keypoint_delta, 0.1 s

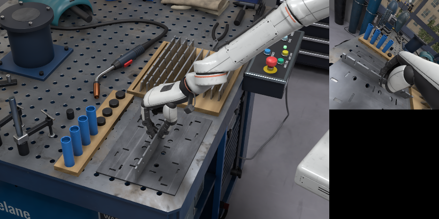R -20 1078 1206, -5 100 0, -92 -5 38, 2, tips 21 53 176, 34 77 178, 9 77 178, -14 61 80, -31 59 72. Base. Camera 1129, 0 63 77, 100 0 0

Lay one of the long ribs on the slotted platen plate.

R500501500505501499497500502t500499500i500503500m500503500r500500500l501499501 B500500500
